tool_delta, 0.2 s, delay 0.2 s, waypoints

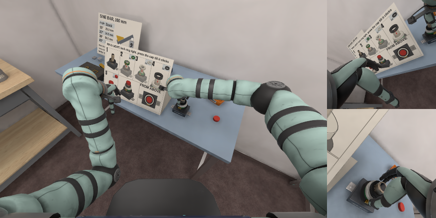R 101 518 454, -1 100 1, 64 0 77, 55, tips 13 5 104, 18 73 106, 3 73 105. L -194 399 341, 0 100 0, 0 0 -100, 81, tips 13 10 103, 18 -89 104, 3 -90 105. Base. Head 0 50. Camera 1463, 0 79 61, 100 0 0

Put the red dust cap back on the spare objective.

R499501474500500499497t500501500i500499500m499499500 L500500500 B500500500 E503499
